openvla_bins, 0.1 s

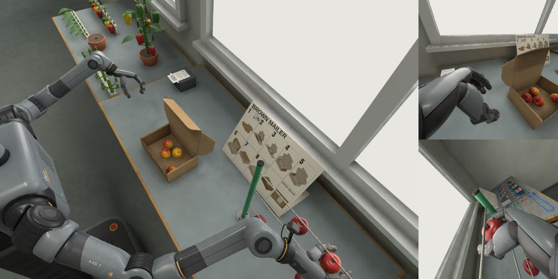R 339 321 705, 88 -7 46, 30 84 -45, 47, tips 20 23 124, 27 86 126, 6 86 126, -12 33 94. L -361 -227 1284, 28 91 30, -88 37 -30, 49, tips 17 -14 123, 27 -79 125, 6 -80 125, -16 -80 121. Base. Camera 1895, 2 -60 -80

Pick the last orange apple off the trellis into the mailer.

128 128 128 128 128 128 103 128 130 128 128 127 128 128 128 128 128 128 128 128 128 128 128 128 128 132 128 128 128 128 128 128 128 128 128 128 128 128 128 128 128
